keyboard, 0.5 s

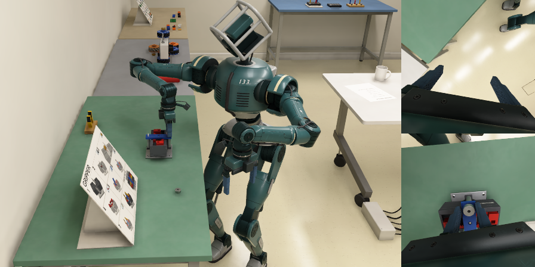R -136 940 1800, 0 100 0, 21 0 -98, 33. L 148 872 1274, 0 100 0, 80 0 60, 110. Base. Camera 1046, 1 46 89, 100 -1 0

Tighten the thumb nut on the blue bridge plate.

R> a1 s1 q59
